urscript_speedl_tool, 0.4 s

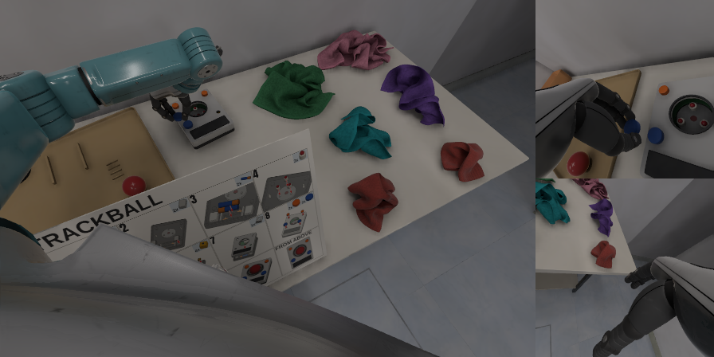R 499 381 105, 0 100 0, 34 0 94, 96, tips 15 -12 123, 21 106 124, 4 106 125. L -233 482 465, -3 100 0, 98 3 -18, 18, tips 16 -29 124, 24 -63 125, 7 -61 126. Base. Head 20 60. Camera 570, 0 87 50, 100 0 0

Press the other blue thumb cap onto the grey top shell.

speedl(in_tool([0.000, 0.000, 0.000, 0.00, 0.00, 0.00]), a=5) # right
rq_move(0) # right
set_thumb([0.000, 0.000, 0.000]) # right
set_index([0.000, 0.000, 0.000]) # right
set_middle([0.000, 0.000, 0.000]) # right
speedl(in_tool([0.159, 0.148, 0.021, 0.01, 0.01, 0.19]), a=5) # left
rq_move(247) # left
set_thumb([0.000, 0.000, 0.000]) # left
set_index([0.000, 0.000, 0.000]) # left
set_middle([0.000, 0.000, 0.000]) # left
set_base([0.000, 0.000, 0.000])
set_head([0.00, 0.00])
